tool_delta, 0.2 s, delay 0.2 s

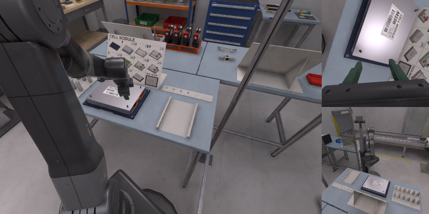R -179 517 579, -7 90 43, -14 -43 89, 65. Base. Head -50 48. Camera 667, 0 74 67, 100 0 0

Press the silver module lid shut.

R466462447501499500515 B500500500 E500500
